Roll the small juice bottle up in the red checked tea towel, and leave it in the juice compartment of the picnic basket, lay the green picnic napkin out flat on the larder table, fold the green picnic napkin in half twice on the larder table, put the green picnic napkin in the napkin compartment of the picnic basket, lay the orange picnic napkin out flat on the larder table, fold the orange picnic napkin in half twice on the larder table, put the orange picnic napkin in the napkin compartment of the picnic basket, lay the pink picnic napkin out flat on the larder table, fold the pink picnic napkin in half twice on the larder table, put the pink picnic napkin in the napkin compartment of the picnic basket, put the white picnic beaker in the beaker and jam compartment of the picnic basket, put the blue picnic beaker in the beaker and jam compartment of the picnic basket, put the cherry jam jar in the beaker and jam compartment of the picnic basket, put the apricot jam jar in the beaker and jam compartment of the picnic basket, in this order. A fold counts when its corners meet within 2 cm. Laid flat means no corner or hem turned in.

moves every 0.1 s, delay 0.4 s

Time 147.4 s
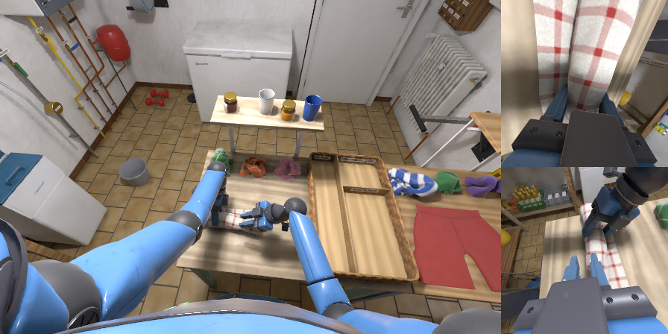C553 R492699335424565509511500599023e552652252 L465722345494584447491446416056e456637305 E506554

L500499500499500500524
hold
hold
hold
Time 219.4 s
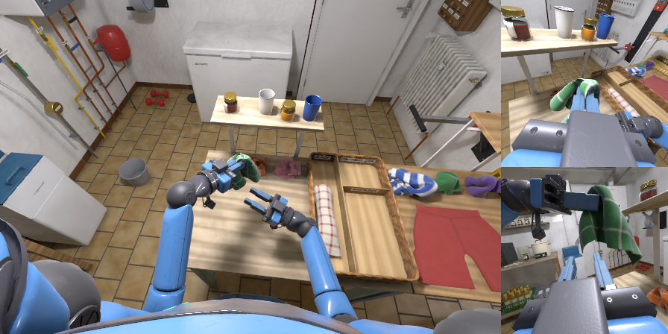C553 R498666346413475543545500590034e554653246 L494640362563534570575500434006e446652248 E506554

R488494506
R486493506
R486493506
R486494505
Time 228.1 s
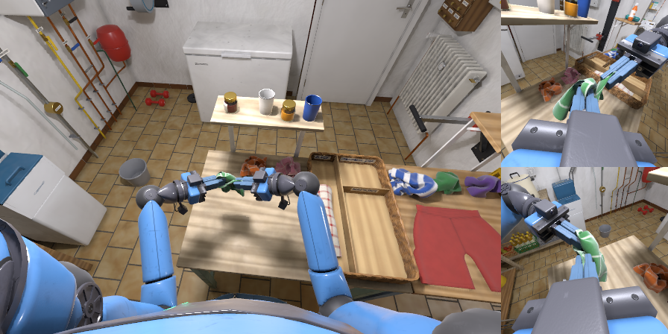C553 R489653350416545532536501593005e552652257 L479655355584529545548497412006e448653252 E506554

hold
hold
hold
L500500500500500500500
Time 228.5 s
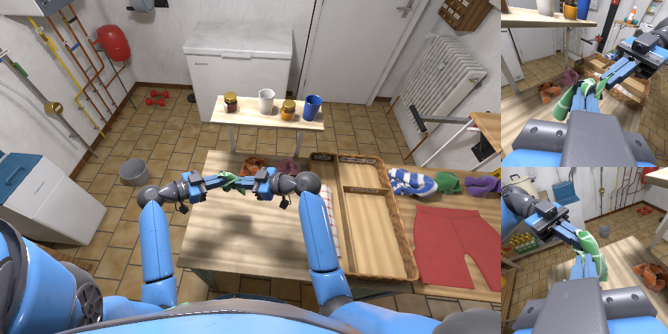C553 R490653350416545532536501593005e552652257 L479655355584529545548498412006e448653252 E506554

hold
hold
hold
hold
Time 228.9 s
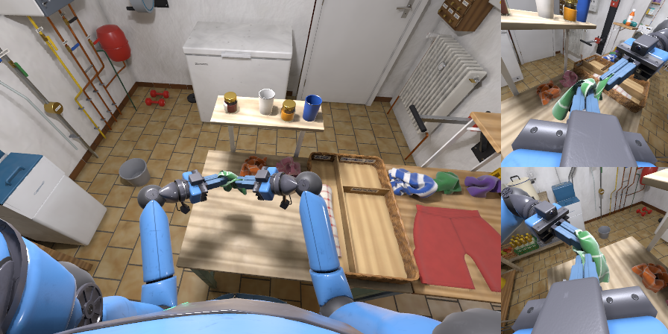C553 R490652350416544532536501593005e552652256 L480654355585527545548497412006e448653252 E506554

L498502499500500501540
L498502499500500501540
L498502500500500501540
L498502500499500501540
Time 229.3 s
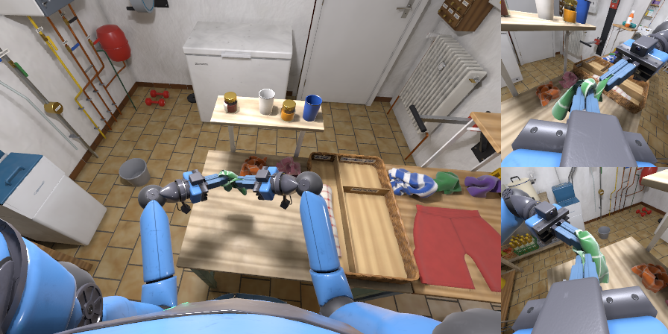C553 R490652351416544533536501593005e552652256 L480653356585526545548497412006e448653252 E506554

L499500500500500501533
hold
hold
hold
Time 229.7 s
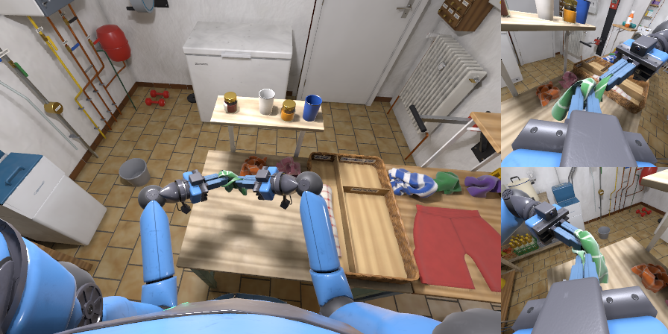C553 R491652351416543533537500593005e552652256 L480654356585526545548497412017e448653252 E506554

hold
hold
hold
hold
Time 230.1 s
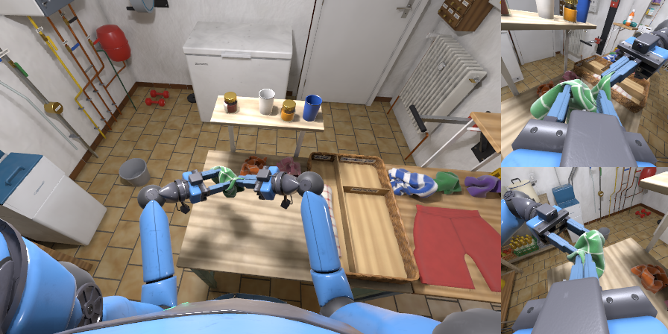C553 R491651351416543533537500593005e552652256 L480654356585527545548497412050e448653252 E506554

hold
hold
hold
hold
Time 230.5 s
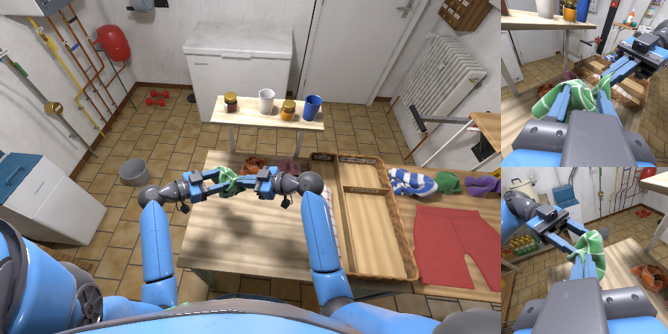C553 R491651351416542533537500593005e552652256 L480654356585527545548497412050e448653252 E506554

hold
hold
hold
hold
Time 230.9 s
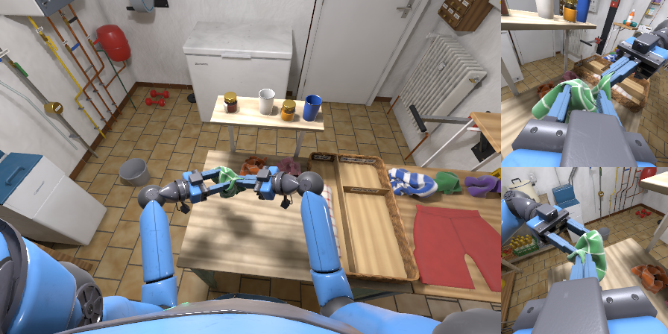C553 R491651351416542533536500593005e552652256 L480654356585527545548497412050e448653252 E506554

hold
hold
hold
hold
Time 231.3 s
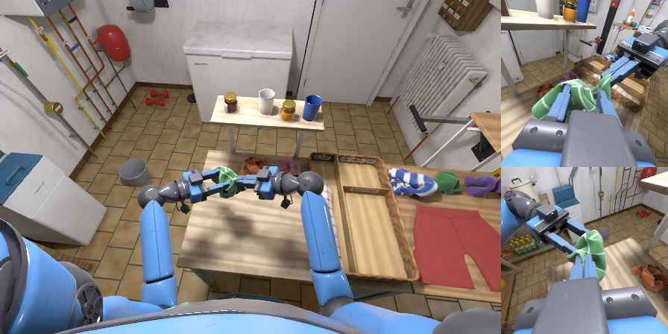C553 R491651351416542533536500593005e552652256 L480654356585527545548497412050e448653252 E506554

hold
hold
hold
hold
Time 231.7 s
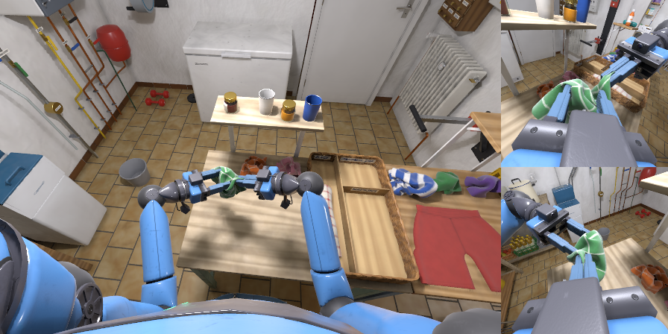C553 R491651351416542533537500593005e552652256 L480654356585527545548497412050e448653252 E506554

hold
hold
hold
hold
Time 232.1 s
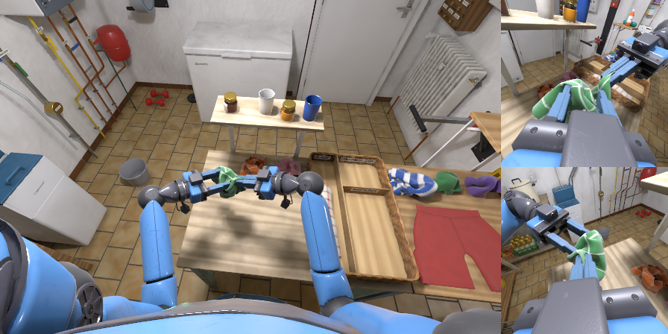C553 R491651351416542533536500593005e552652256 L480654356585527545548497412050e448653252 E506554

hold
hold
hold
hold
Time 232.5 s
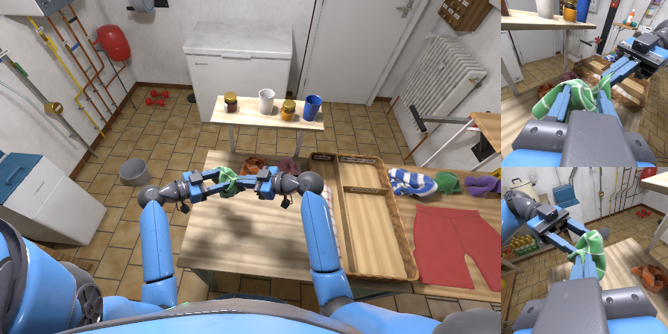C553 R491651351416542533536500593005e552652256 L480654356585527545548497412050e448653252 E506554

hold
hold
hold
hold
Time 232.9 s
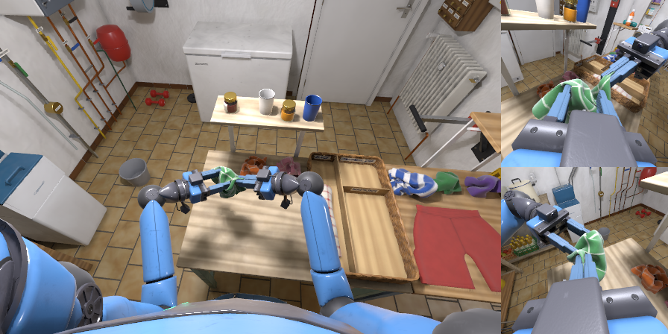C553 R491651351416542533537500593005e552652256 L480654356585527545548497412050e448653252 E506554

hold
hold
hold
hold
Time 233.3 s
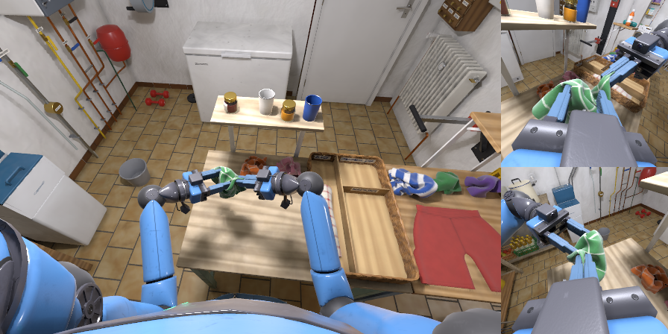C553 R491651351416542533537500593005e552652256 L480654356585527545548497412050e448653252 E506554

hold
hold
hold
hold
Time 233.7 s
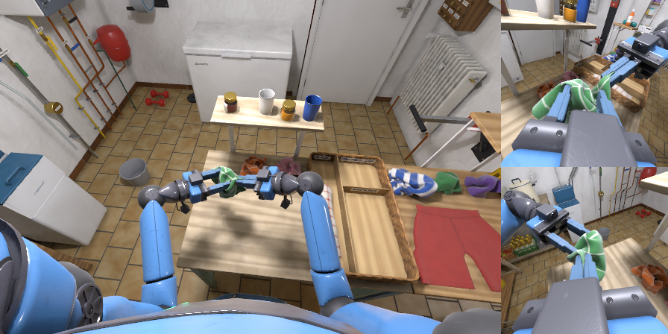C553 R491651351416543533536500593005e552652256 L480654356585527545548497412050e448653252 E506554

hold
hold
hold
hold
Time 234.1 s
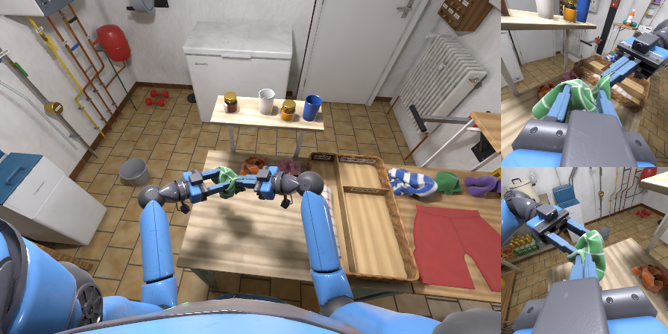C553 R491651351416542533536500593005e552652256 L480654356585527545548497412050e448653252 E506554

hold
hold
hold
hold
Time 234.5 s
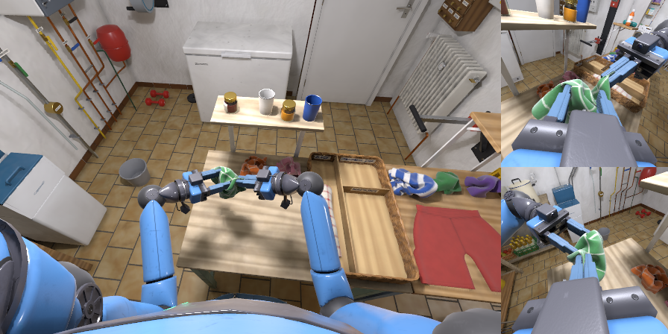C553 R491651351416542533536500593005e552652256 L480654356585527545548497412050e448653252 E506554

hold
hold
hold
hold
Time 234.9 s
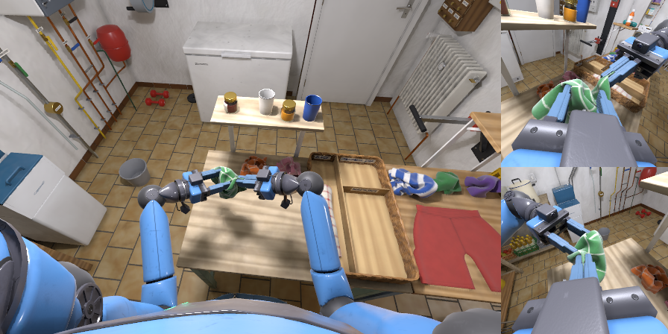C553 R491651351416542533536500593005e552652256 L480654356585527545548497412050e448653252 E506554

hold
hold
hold
hold
hold
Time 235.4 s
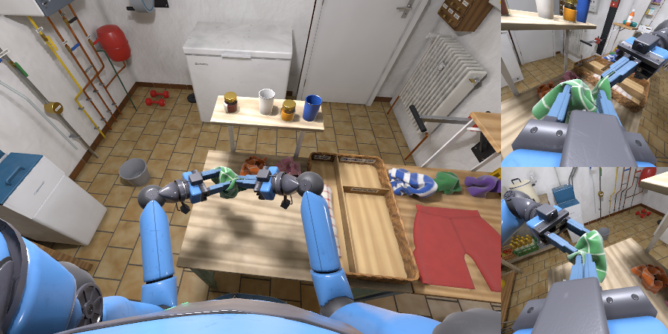C553 R491651351416542533537500593005e552652256 L480654356585527545548497412050e448653252 E506554

hold
hold
hold
hold
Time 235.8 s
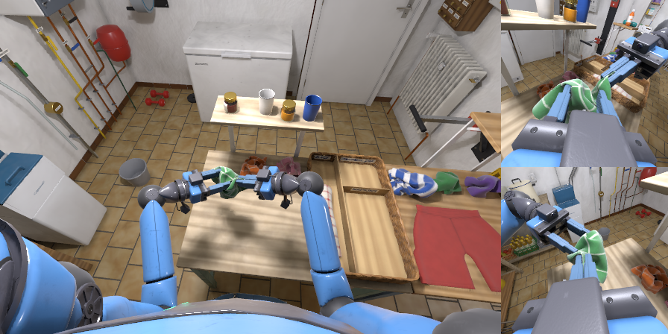C553 R491651351416542533536500593005e552652256 L480654356585527545548497412050e448653252 E506554

hold
hold
hold
hold
hold
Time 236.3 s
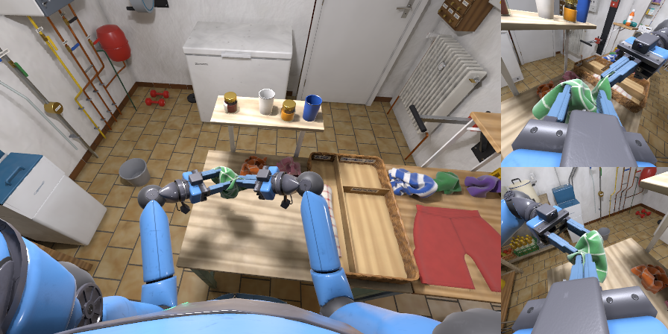C553 R491651351416542533537500593005e552652256 L480654356585527545548497412050e448653252 E506554

hold
hold
hold
hold
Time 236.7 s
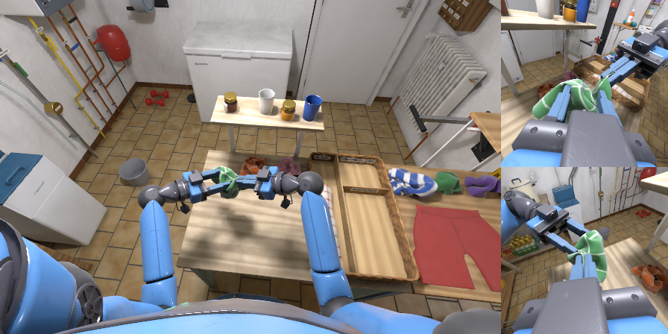C553 R491651351416542533537500593005e552652256 L480654356585527545548497412050e448653252 E506554

hold
hold
hold
hold
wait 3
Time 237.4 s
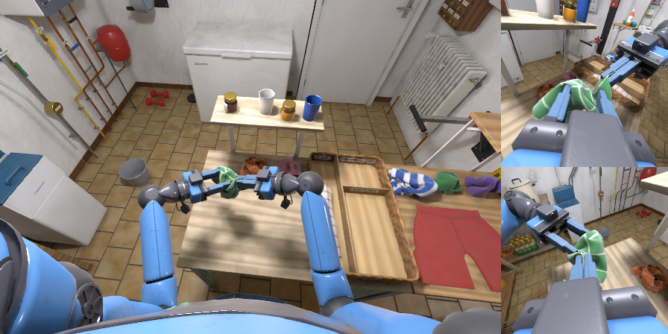C553 R491651351416542533536500593005e552652256 L480654356585527545548497412050e448653252 E506554

hold
hold
hold
hold
